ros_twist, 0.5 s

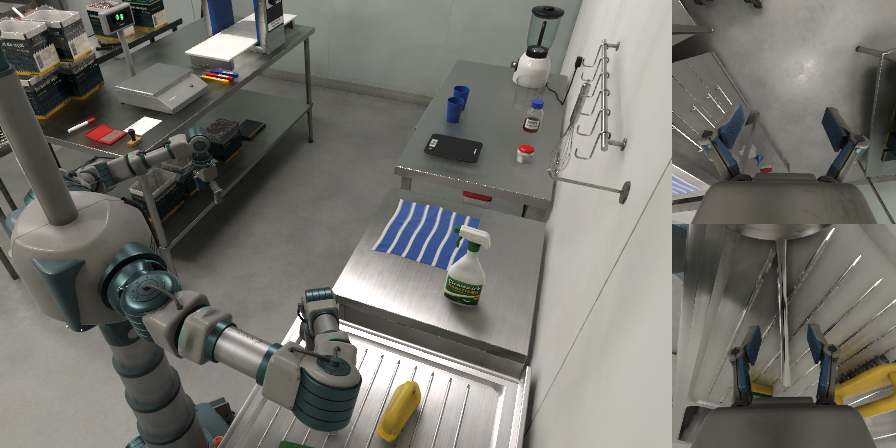R 311 -343 53, -1 0 -100, 83 -55 0, 60. L 477 380 92, 0 0 -100, 0 100 0, 96. Base. Camera -142 -854 1079, 54 54 -65, 71 -71 0

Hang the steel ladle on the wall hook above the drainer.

right_twist: {linear: {x: 0.000, y: 0.000, z: -0.063}, angular: {x: 0.01, y: 0.00, z: 0.01}}
right_gripper: {position: 0.006}
left_twist: {linear: {x: 0.000, y: 0.000, z: 0.000}, angular: {x: 0.00, y: 0.00, z: 0.00}}
left_gripper: {position: 0.096}
cmd_vel: {linear: {x: 0.000, y: 0.000}, angular: {z: 0.000}}
